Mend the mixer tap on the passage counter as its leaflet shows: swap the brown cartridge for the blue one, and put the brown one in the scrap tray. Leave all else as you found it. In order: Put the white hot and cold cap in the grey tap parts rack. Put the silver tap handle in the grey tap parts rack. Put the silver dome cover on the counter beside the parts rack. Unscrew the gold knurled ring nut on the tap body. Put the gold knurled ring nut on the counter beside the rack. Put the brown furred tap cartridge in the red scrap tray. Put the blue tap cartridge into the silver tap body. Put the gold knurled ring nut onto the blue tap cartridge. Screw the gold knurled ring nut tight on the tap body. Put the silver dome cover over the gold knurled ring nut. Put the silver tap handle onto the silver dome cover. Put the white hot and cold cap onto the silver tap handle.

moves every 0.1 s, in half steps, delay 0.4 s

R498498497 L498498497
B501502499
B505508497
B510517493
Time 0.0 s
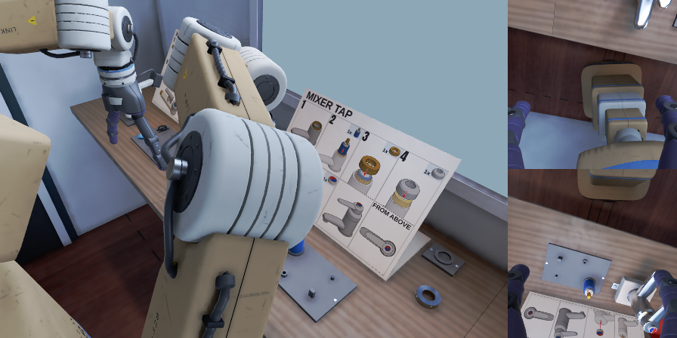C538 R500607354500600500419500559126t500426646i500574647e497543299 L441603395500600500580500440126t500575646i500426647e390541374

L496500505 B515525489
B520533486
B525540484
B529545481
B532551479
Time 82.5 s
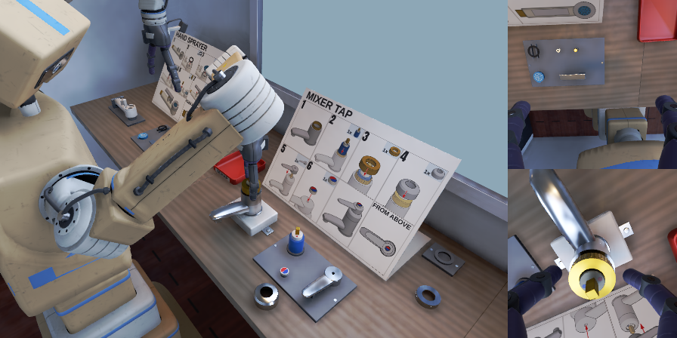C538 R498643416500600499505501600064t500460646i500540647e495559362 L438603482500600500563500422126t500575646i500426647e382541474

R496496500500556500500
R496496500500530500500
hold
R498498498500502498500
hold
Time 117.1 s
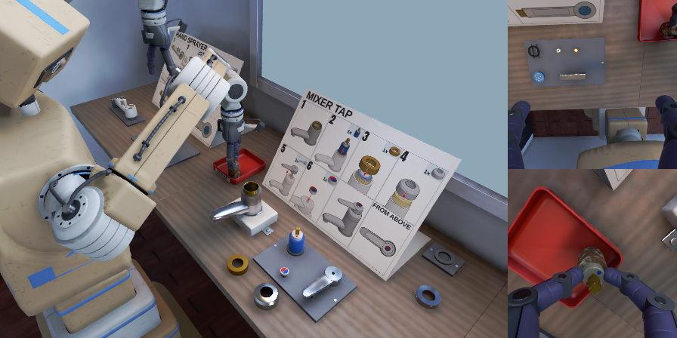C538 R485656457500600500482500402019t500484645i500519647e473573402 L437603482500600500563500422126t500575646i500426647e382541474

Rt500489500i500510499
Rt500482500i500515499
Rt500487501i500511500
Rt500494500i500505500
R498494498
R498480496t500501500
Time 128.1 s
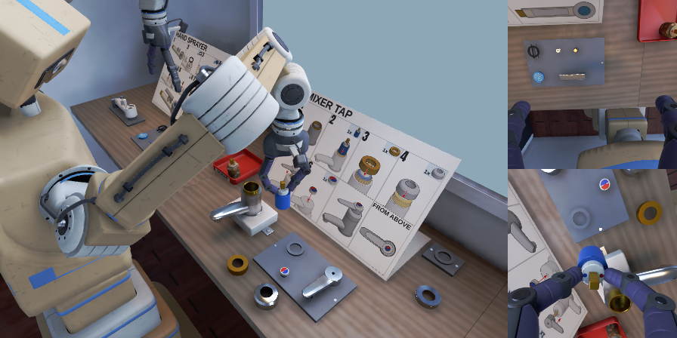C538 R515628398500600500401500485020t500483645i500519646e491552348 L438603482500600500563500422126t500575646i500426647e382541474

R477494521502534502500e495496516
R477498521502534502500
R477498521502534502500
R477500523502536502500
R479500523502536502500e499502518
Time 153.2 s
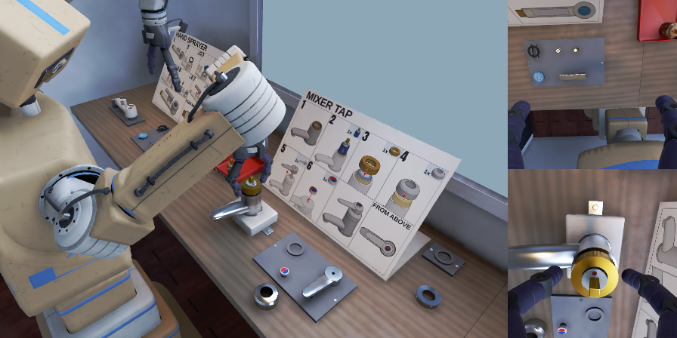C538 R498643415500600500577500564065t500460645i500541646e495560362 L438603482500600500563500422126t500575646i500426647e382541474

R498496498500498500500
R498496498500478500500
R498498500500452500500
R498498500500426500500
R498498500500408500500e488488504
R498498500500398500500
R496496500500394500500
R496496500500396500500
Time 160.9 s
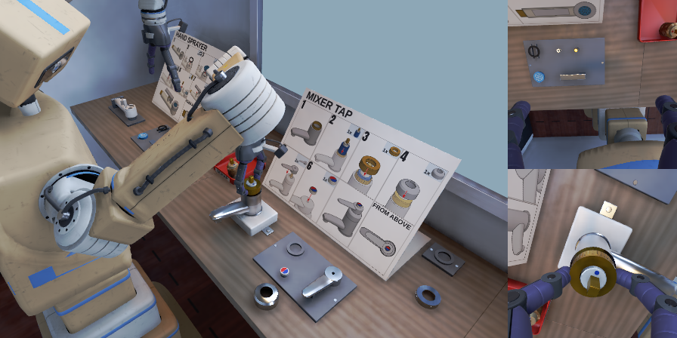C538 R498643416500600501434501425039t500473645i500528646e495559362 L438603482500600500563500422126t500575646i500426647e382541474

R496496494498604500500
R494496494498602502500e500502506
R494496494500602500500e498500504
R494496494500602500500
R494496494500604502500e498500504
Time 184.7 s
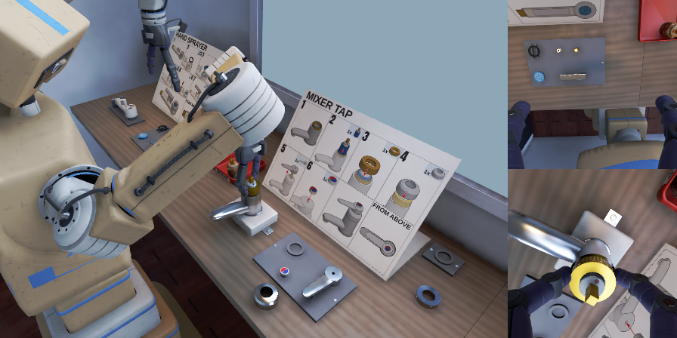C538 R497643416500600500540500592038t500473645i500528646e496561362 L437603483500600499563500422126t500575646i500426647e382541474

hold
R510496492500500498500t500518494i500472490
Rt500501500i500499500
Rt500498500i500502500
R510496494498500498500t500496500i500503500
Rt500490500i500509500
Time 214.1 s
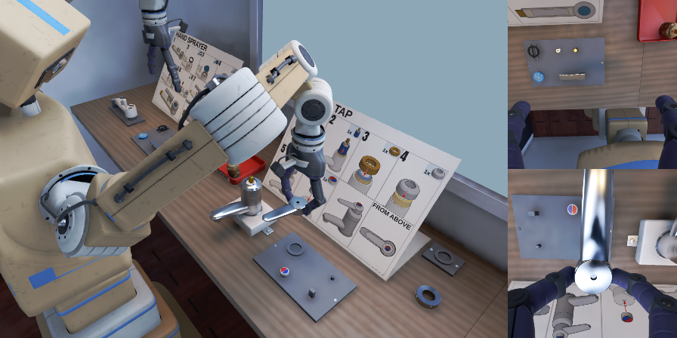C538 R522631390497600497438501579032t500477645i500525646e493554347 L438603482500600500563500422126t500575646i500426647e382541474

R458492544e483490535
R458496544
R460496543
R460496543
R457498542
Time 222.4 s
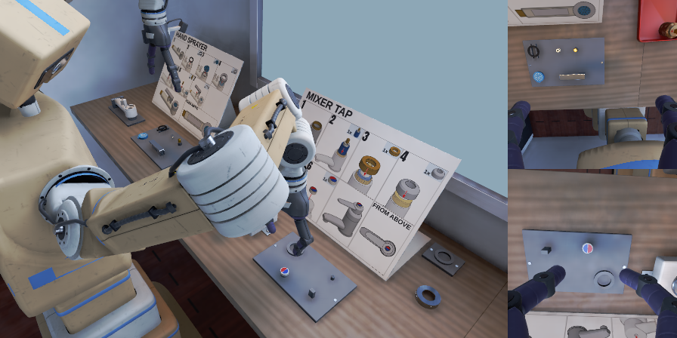C538 R516644370500600500436500577056t500464646i500536646e495563320 L438603482500600500563500422126t500575646i500426647e382541474

hold
hold
hold
hold
hold
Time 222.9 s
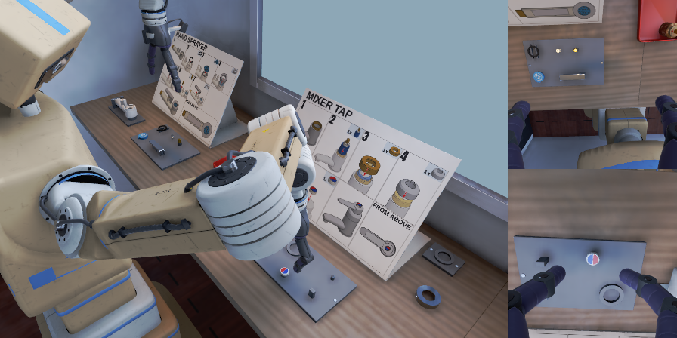C538 R516651369500600500436500577056t500464646i500536646e497567320 L438603482500600500563500422126t500575646i500426647e382541474

hold
Rt500498500i500502501
Rt500489503i500511503
Rt500476503i500524503
Rt500467500i500532500
Rt500477498i500527498
Rt500484496i500516497
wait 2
Rt500499500
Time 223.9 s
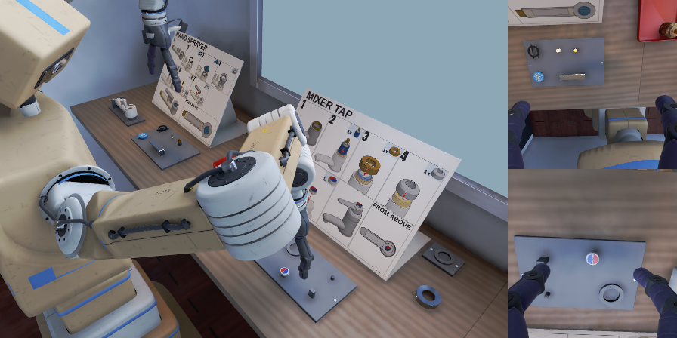C538 R516651369500600500436500577112t500435649i500563649e497567320 L438603482500600500563500422126t500575646i500426647e382541474

R498496502t500513501i500488500
R498500502
R498504502t500511499i500490499
R498506502t500507499i500490499
R498508502t500506499i500489499
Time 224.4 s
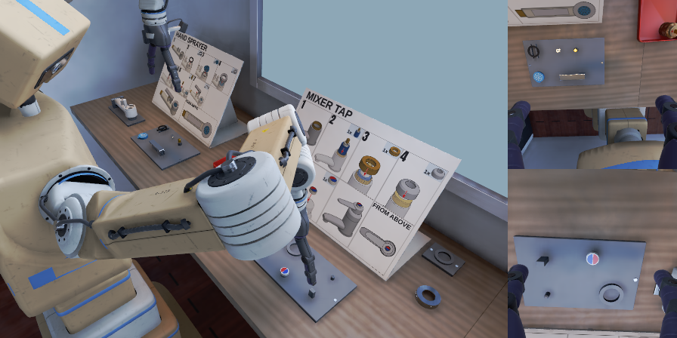C538 R516651369500600500436500577126t500425646i500573647e497567320 L438603482500600500563500422126t500575646i500426647e382541474

R498510500t500505500i500488500
R498512500t500506500i500488499
R500514502t500507500i500487494
R500516502t500508500i500487490
R500516502t500508500i500487486
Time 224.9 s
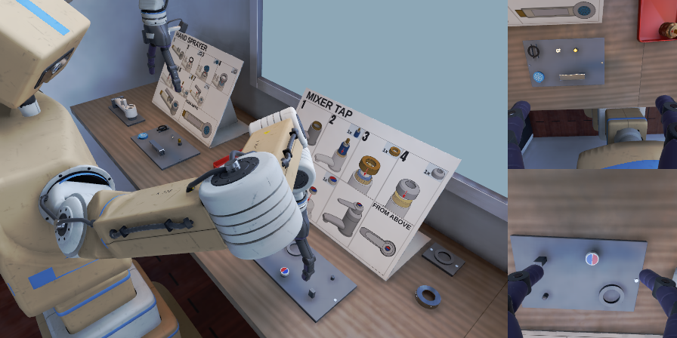C538 R517653369500600500436500577095t500443646i500554646e498568321 L438603482500600500563500422126t500575646i500426647e382541474

R498516502t500508497i500489489
R498516502t500508494i500490494
R498514502t500508490i500491498e510516504
R498512500t500512487i500495500
R496512500t500511490i500496500
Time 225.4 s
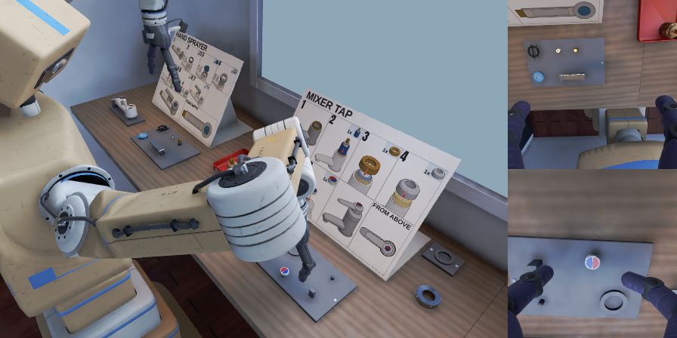C538 R517658370500600500436500577063t500453646i500533634e500571322 L438603482500600500563500422126t500575646i500426647e382541474

R496512500t500509494
R496510500t500506498
R498508500t500505500
R498504500t500505500
Rt500503500
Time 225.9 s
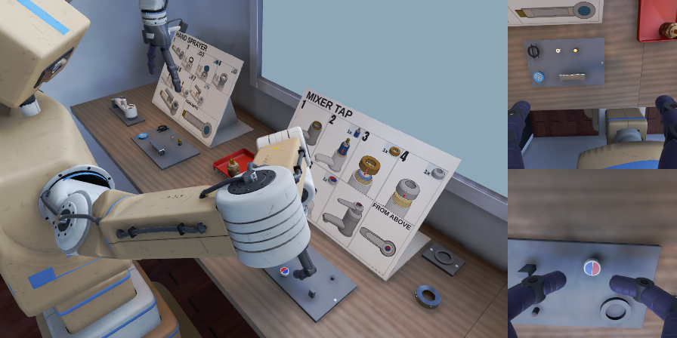C538 R517663370500600500436500577037t500470631i500523631e502574322 L438603482500600500563500422126t500575646i500426647e382541474

hold
hold
R496498500
R496502500
R496504500
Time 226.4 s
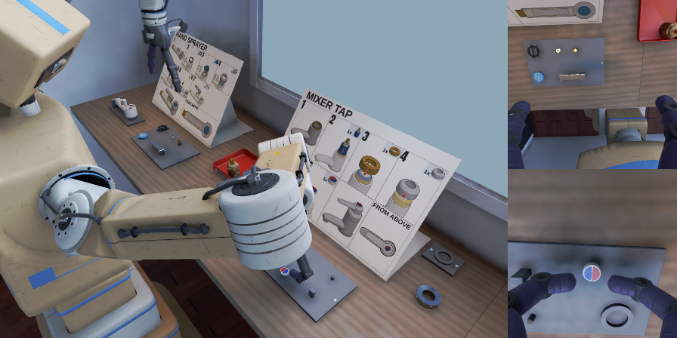C538 R517665370500600500436500577028t500477630i500522631e502575322 L438603482500600500563500422126t500575646i500426647e382541474

R496506498
R498506498e506514502
R498506498
R498506500
R496502500e504514502
hold
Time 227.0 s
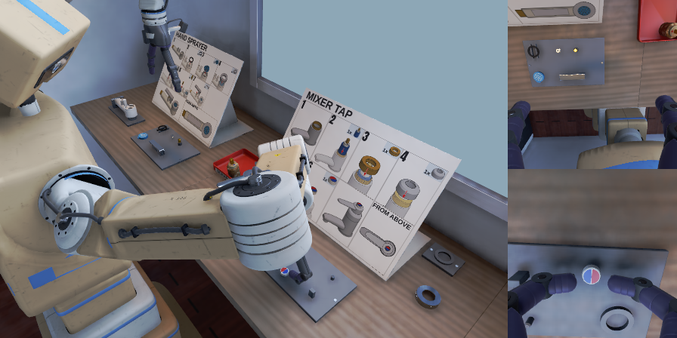C538 R517666370500600500436500577028t500477630i500522631e503576322 L438603482500600500563500422126t500575646i500426647e382541474

hold
R498496500
hold
R498498500t500504500i500495500
hold
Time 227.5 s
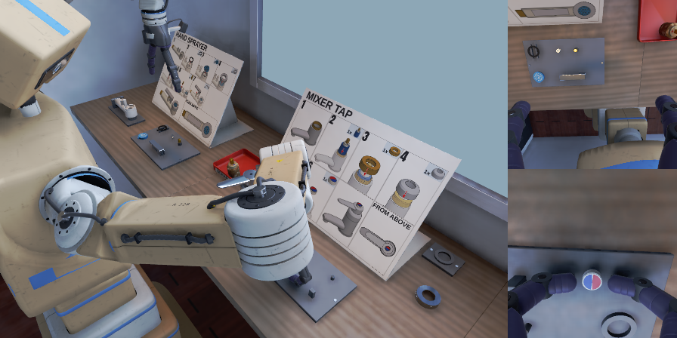C538 R517668370500600500436500577028t500477630i500522631e503579321 L438603482500600500563500422126t500575646i500426647e382541474

R498498500i500495500
Rt500503500i500495500
Rt500503500i500495500
Rt500503500i500499500
Rt500503500
Rt500500499i500497498
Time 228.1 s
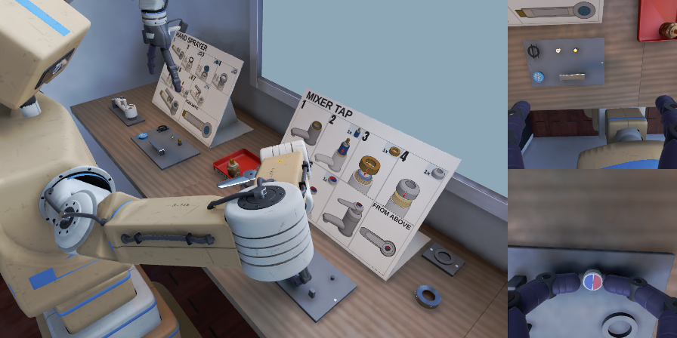C538 R517668370500600500436500577019t500481630i500517631e503579321 L438603482500600500563500422126t500575646i500426647e382541474

Rt500501498i500493496
Rt500502497i500490495
Rt500503498i500492497
Rt500504498
hold
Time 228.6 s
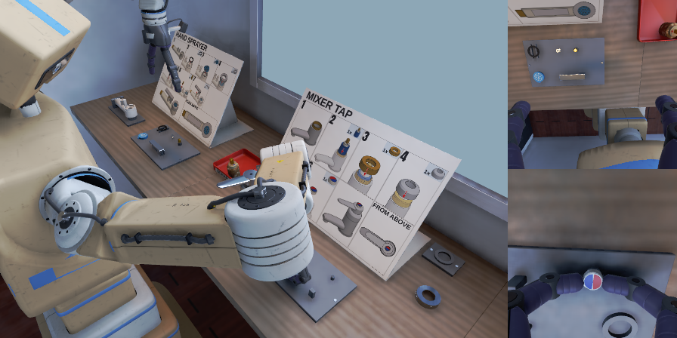C538 R517668370500600500436500577016t500483630i500515630e503579321 L438603482500600500563500422126t500575646i500426647e382541474

hold
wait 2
R498494498
R498492498
R496488500
R496486502
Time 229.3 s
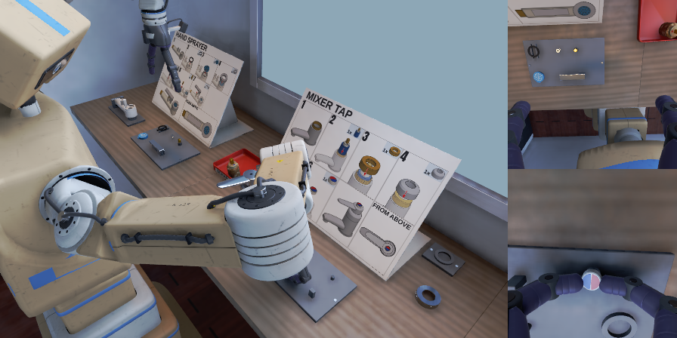C538 R517668370500600500436500577014t500483630i500514630e503579322 L438603482500600500563500422126t500575646i500426647e382541474

R498484502
R498482500t500505498
R496478500
R496478500
hold
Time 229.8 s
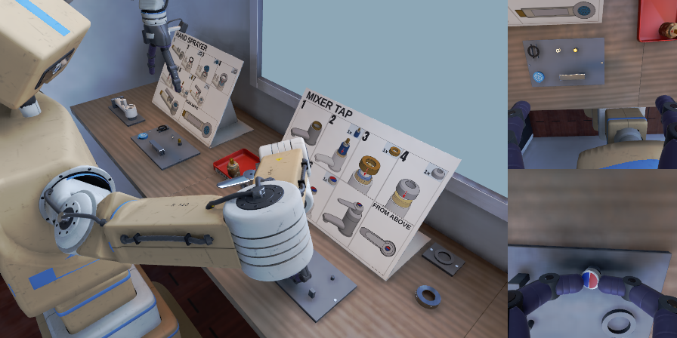C538 R517666370500600500436500577012t500484630i500512630e503578321 L438603482500600500563500422126t500575646i500426647e382541474

R498494500
hold
hold
R496482502
R494468506
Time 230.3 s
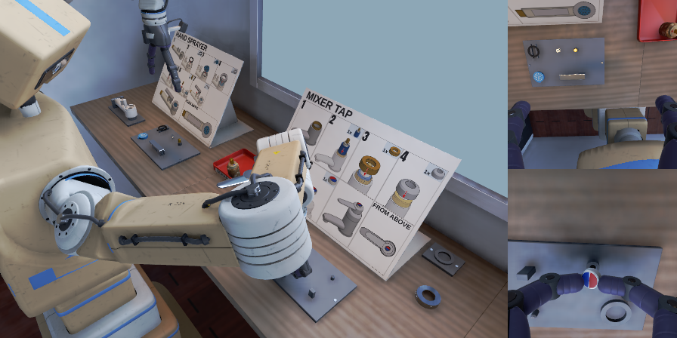C538 R517662370500600500436500577012t500484630i500512630e502576321 L438603482500600500563500422126t500575646i500426647e382541474

R494454510
R494446512
R494440512e489462514
R495440514e483452519
R493444520498500498500
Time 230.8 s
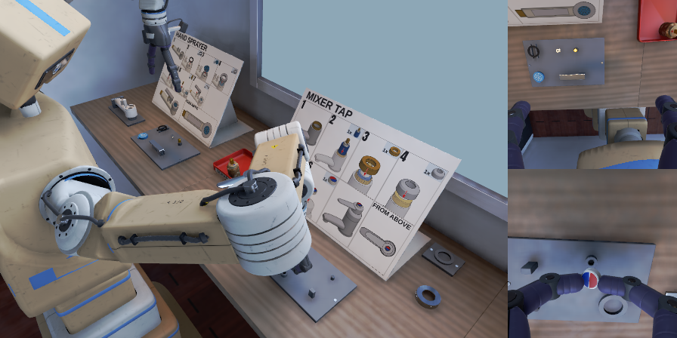C538 R517657371500600500436500577012t500484630i500512630e501574321 L438603482500600500563500422126t500575646i500426647e382541474

R489450524496500496500t500505496i500495499
R487454534492500494500e484458551
R485458541492500494500e476448563
R486460545492500492500
R484460545492500492500
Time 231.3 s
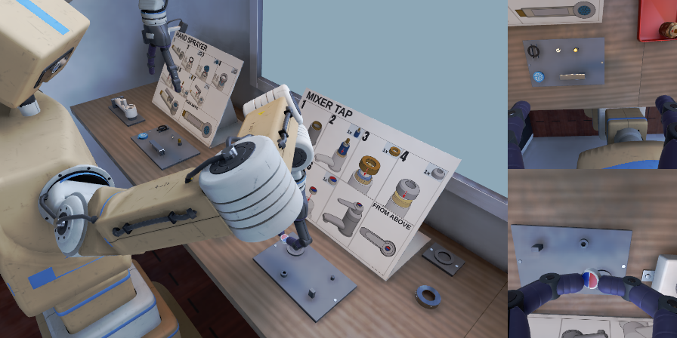C538 R516643375502600499436502577012t500484630i500512630e498564326 L438603482500600500563500422126t500575646i500426647e382541474

R484460545492500494500e468460569
R484460547492500494500
R484460545492500492500
R482466543490500492500e464476567
R478476545490500492500e459478574
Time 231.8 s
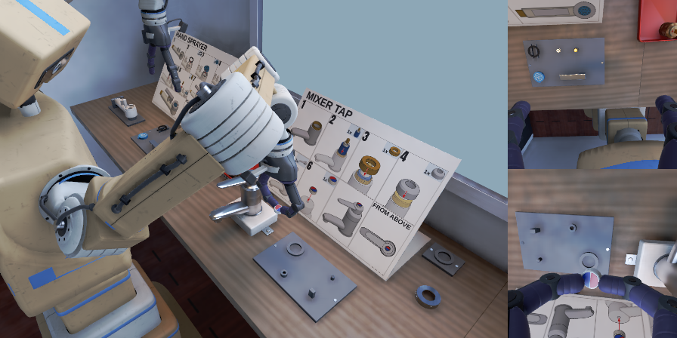C538 R513632387508599490437512577012t500484630i500513631e490551343 L438603482500600500563500422126t500575646i500426647e382541474

R474484549488500492500e453484582
R470494551486500495500
R468500553484500495500e449504596
R468502551484502495500e441508592
R468502549486502495500
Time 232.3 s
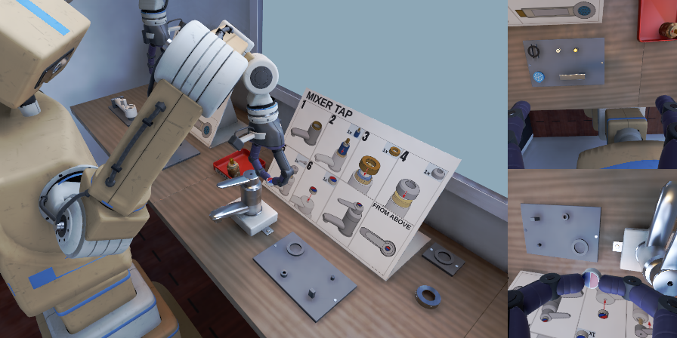C538 R508625399515597481438524575012t500484630i500513631e480545361 L438603482500600500563500422126t500575646i500426647e382541474

R470508545488500496500
R475514537488500496500
R483520523
R488522508
R494514498
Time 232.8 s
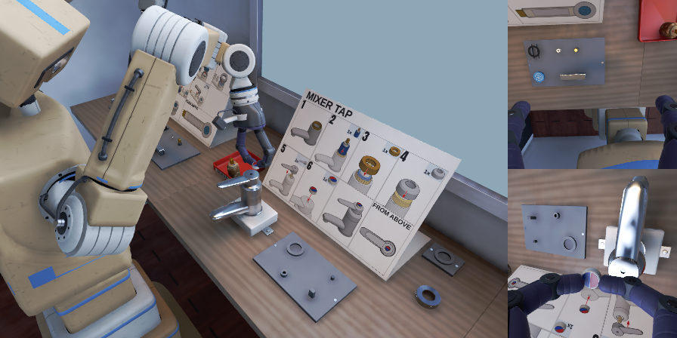C538 R501626412519593467440537571012t500484630i500513631e466548385 L438603482500600500563500422126t500575646i500426647e382541474

hold
hold
hold
hold
hold
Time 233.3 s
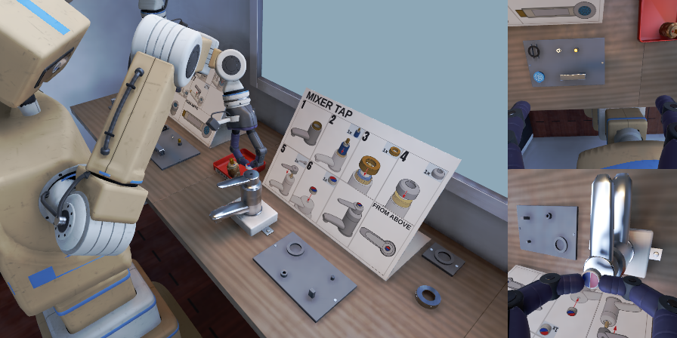C538 R498630416520591464441540570012t500484630i500513631e465551390 L438603482500600500563500422126t500575646i500426647e382541474

R500500494
hold
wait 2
R498500498502500500500
R498500498504500500500
R500502496506498502500
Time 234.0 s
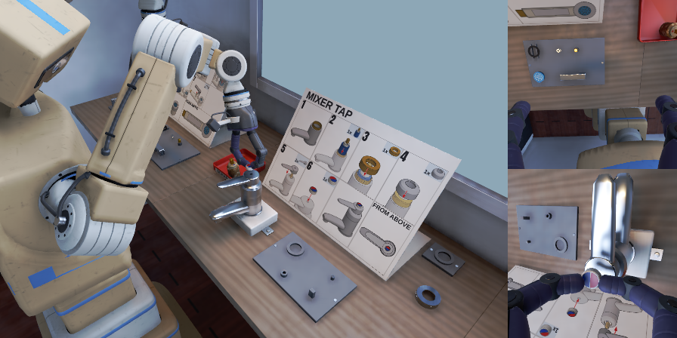C538 R498630415519591464441540570012t500484630i500513631e465551389 L438603482500600500563500422126t500575646i500426647e382541474

R500504496508498502500
R500506498508500502500
R500504498508500502500
R500502498
R498500498504500500500
hold
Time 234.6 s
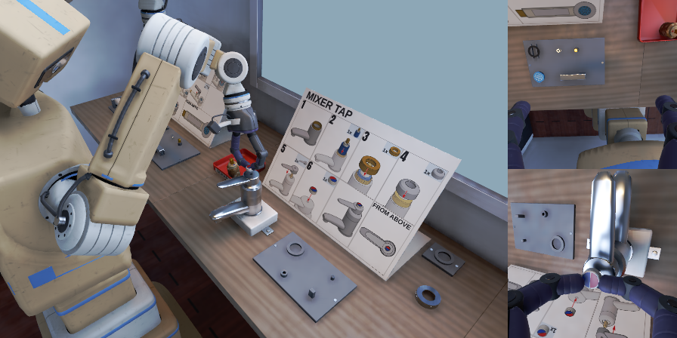C538 R499632415519593469440536571012t500484630i500513631e469550385 L438603482500600500563500422126t500575646i500426647e382541474

R498498498
hold
hold
R498500498502500502500
R498502500
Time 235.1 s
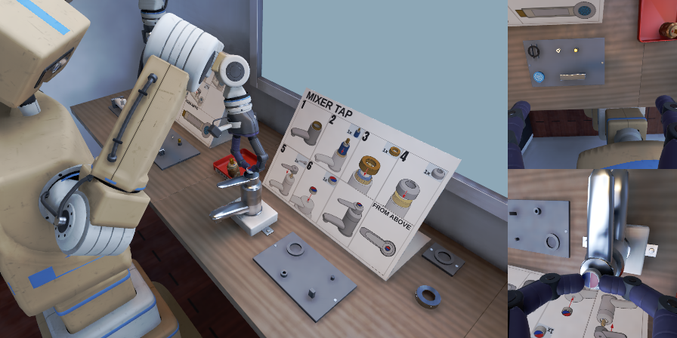C538 R499633415519594472440533572012t500484630i500513631e471550383 L438603482500600500563500422126t500575646i500426647e382541474

hold
R498502498
R498502498
R498502498
hold
hold
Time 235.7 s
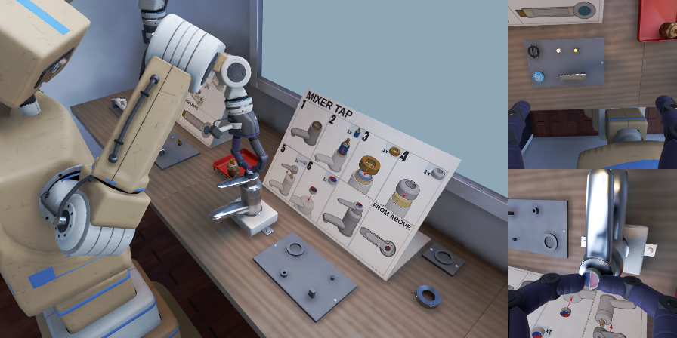C538 R499633416518595473439532573012t500484630i500513631e472550383 L438603482500600500563500422126t500575646i500426647e382541474

hold
R498498498
R498500498
R498502498
hold
R498502498
Rt500505497
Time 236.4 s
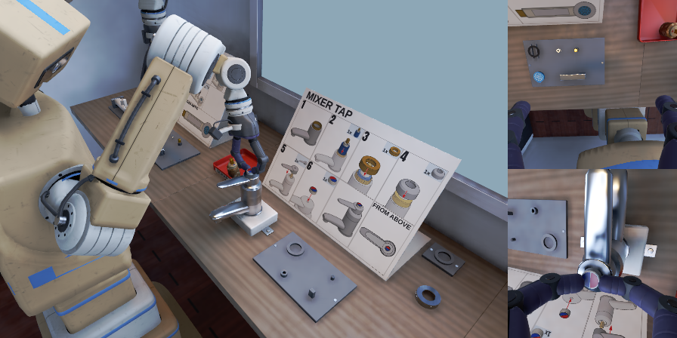C538 R499634416518595473439532573012t500484630i500513630e473550383 L438603482500600500563500422126t500575646i500426647e382541474

R498502498
hold
hold
Rt500503499i500498500
Rt500501500i500499500
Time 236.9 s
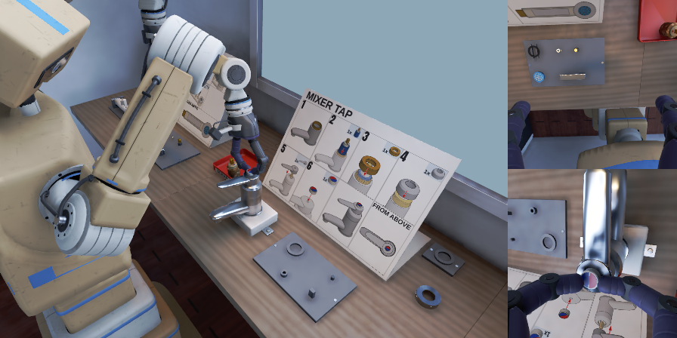C538 R499634416518595473439532573012t500484630i500512630e473550383 L438603482500600500563500422126t500575646i500426647e382541474

Rt500498500i500502500
Rt500496499i500505500
Rt500491501i500511501
Rt500493500i500513502
Rt500497500i500514503
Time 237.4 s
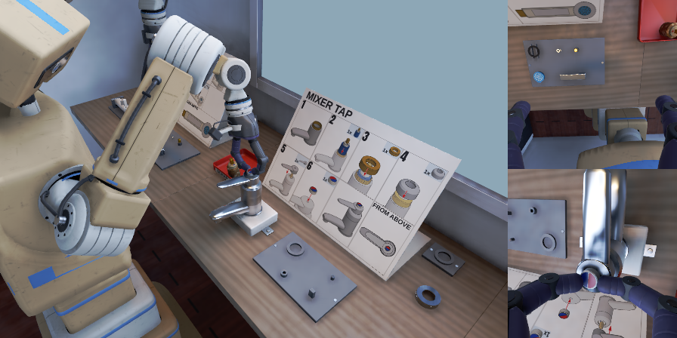C538 R499635416518595473439532573013t500483630i500512629e473550383 L438603482500600500563500422126t500575646i500426647e382541474

Ri500513504
Rt500501500i500512504
Ri500510504
hold
R498500498i500509505
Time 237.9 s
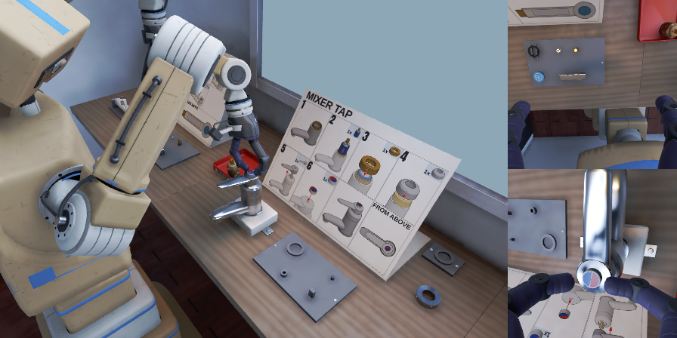C538 R499635416518595473439532573029t500476630i500521628e473550383 L438603482500600500563500422126t500575646i500426647e382541474

R498498498
R498496498i500508506
R498494498502500502500
R498490498504500502500
R500488498508500504500i500499500
R500488496514500509500i500494497
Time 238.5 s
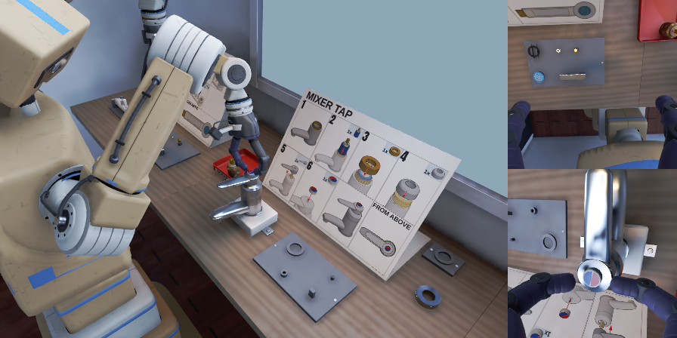C538 R499634416518595473439532573032t500476630i500525630e473550382 L438603482500600500563500422126t500575646i500426647e382541474

R498490494518500511500i500493497
R498490494518500513500
R498490496518500513500
R500490496520500513500
R500492496518500511500
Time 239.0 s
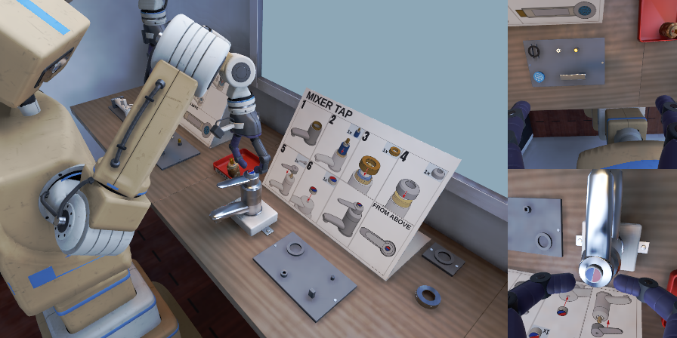C538 R499632416512598483438521575033t500476630i500526632e478548374 L438603482500600500563500422126t500575646i500426647e382541474

R498492496512500508500
R498494498508500504500
R498496500
hold
hold
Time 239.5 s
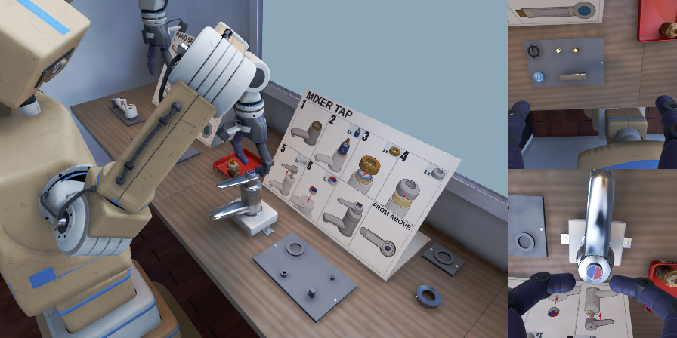C538 R499630415501600498436502577031t500476630i500524631e485549362 L438603482500600500563500422126t500575646i500426647e382541474

hold
hold
R496498500
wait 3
R498500500t500503500i500494500
R498502500e496500506
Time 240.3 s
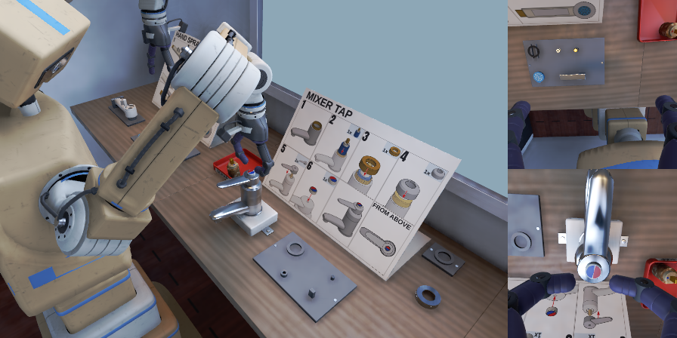C538 R499630416501600500436500577031t500476630i500524631e486549361 L438603482500600500563500422126t500575646i500426647e382541474

R498504500
R496504498t500503500i500494500
R496506498t500503500i500494500
R498506500t500503500i500494500
R498506500t500504500i500494500
R498504500500500500500t500504500i500494500
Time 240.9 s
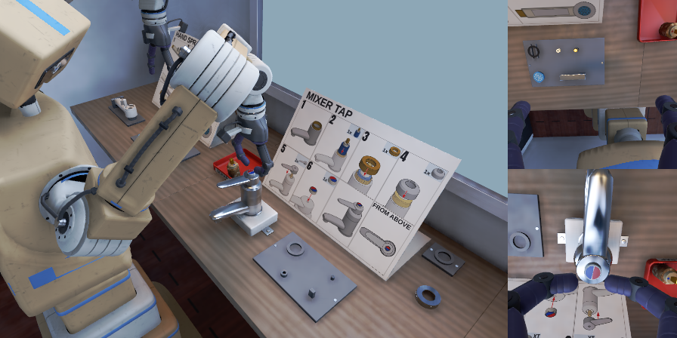C538 R499631416501600500436500577023t500479630i500518631e486550361 L438603482500600500563500422126t500575646i500426647e382541474

R498502498t500504500i500494500
R500502498t500504500i500494500
R498502498500494500500t500504499i500496499
R498500498500488500500t500505500
R498500500500486500500t500502499i500497498
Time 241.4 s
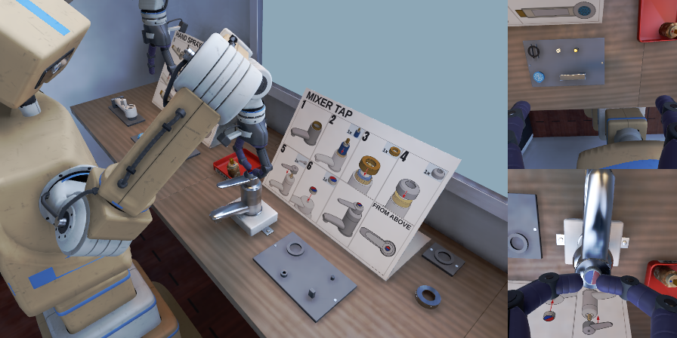C538 R499633416501600500436500577008t500485630i500509631e487550361 L438603482500600500563500422126t500575646i500426647e382541474

R496500500500486500500t500502498i500495497
R496500500500486500500e508508506
R496500500500488500500t500503499i500496498
R496500500t500503499i500496498
R496502500i500495498
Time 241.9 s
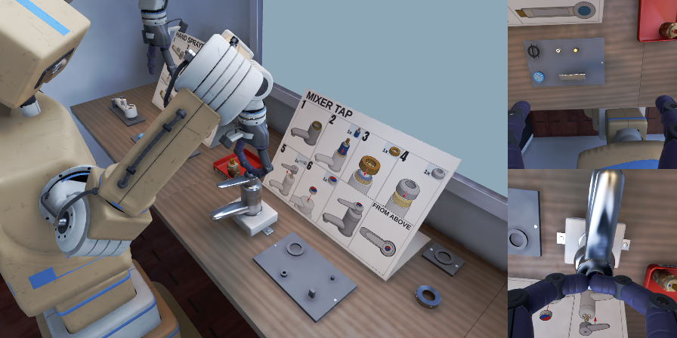C538 R499634415501600500431500572000t500489630i500504630e487550361 L438603482500600500563500422126t500575646i500426647e382541474

Rt500504499
Ri500494497
Rt500505498i500493496
hold
Rt500505498i500492496
R498496500t500506497i500491495
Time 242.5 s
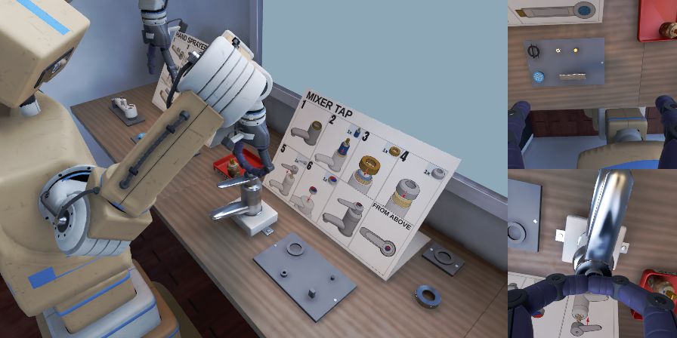C538 R499634416500600500426500567000t500490628i500502628e488551361 L438603482500600500563500422126t500575646i500426647e382541474

R498490500
R498480498t500507497i500490494
R498472498t500508496i500489493
R498480498i500488492
Rt500508495
Rt500509495i500487491
Ri500486490
R496494500i500486491
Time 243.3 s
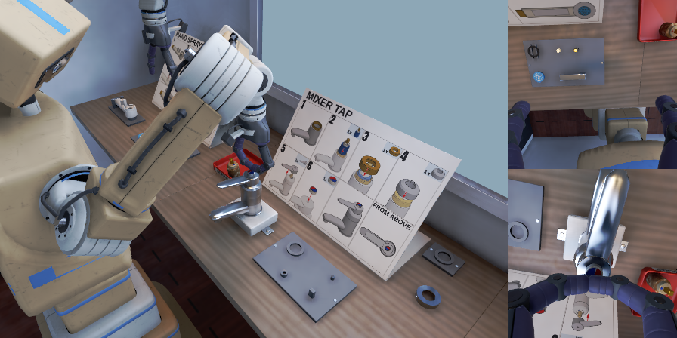C538 R499630416500600500426500567000t500491629i500502629e486550361 L438603482500600500563500422126t500575646i500426647e382541474

R496482500t500496508i500500506
R496468500t500466521i500538522
R498454498t500442517i500563518
R498444498t500443507i500565508
R498442492500504500500i500542497
R499440486500508500500t500486497
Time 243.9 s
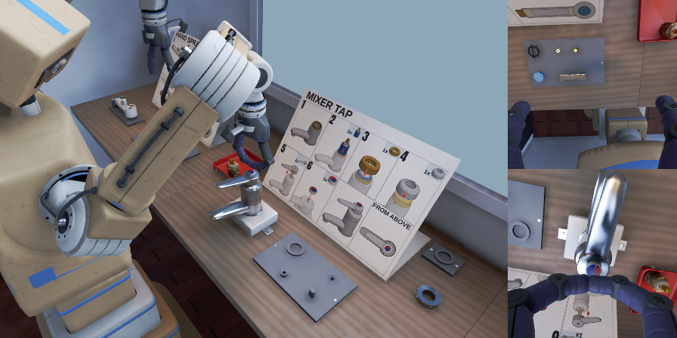C538 R499628416500600500426500567000t500488634i500503633e485548361 L438603482500600500563500422126t500575646i500426647e382541474

R499442482500510500500i500507498
R497440482498512500500e456474506
R497442482498512500500
R499442482498512500500
R499452484500508500500
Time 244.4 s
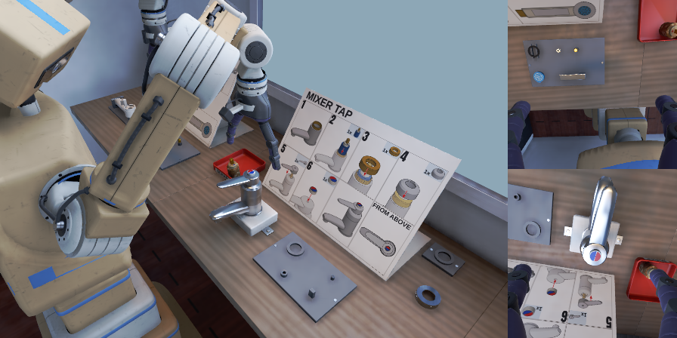C538 R499614414500600501429500570126t500426646i500572647e477542360 L438603482500600500563500422126t500575646i500426647e382541474

R500468490500506500500
R498484494
R498494498
hold
hold
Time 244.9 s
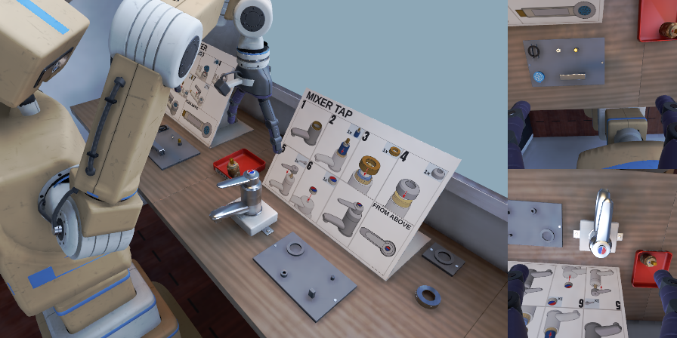C538 R499600410500600501435500576126t500425646i500574647e467537362 L438603482500600500563500422126t500575646i500426647e382541474

R496498498
hold
hold
hold
hold
